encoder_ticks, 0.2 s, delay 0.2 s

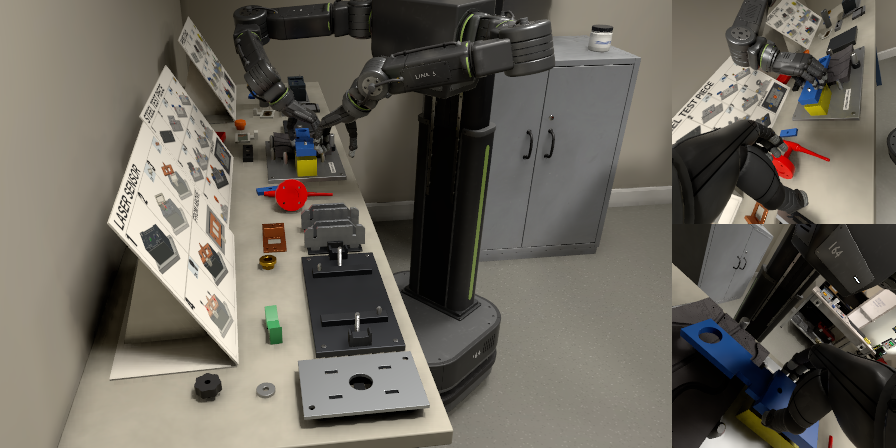R joints 86 51 -102 111 121 -75 -91, 362 -148 82, -2 1 -100, -79 61 2, 44, tips 13 10 104, 18 67 105, 3 67 105, -10 67 103, -22 62 91. L joints 104 45 -112 112 107 -39 -20, 460 66 143, 0 0 -100, -21 98 0, 53, tips 13 -7 105, 17 -72 105, 3 -72 105, -10 -73 102, -23 -74 92. Torso joints 709. Base. Camera 1404 972 644, -64 -62 -47, -70 72 0
3024,2629,892,3308,3427,1195,1008,44,13,10,104,18,67,105,3,67,105,-10,67,103,-22,62,91,3227,2556,774,3323,3262,1600,1819,53,13,-7,105,17,-72,105,3,-72,105,-10,-73,102,-23,-74,92,709,0,0,2048

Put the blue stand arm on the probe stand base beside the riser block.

3024,2629,892,3307,3427,1195,1008,29,14,44,94,17,48,101,3,56,102,-10,62,102,-23,61,91,3238,2557,773,3324,3272,1596,1818,52,13,-6,105,17,-72,105,3,-72,105,-10,-73,102,-23,-74,92,702,0,0,2048
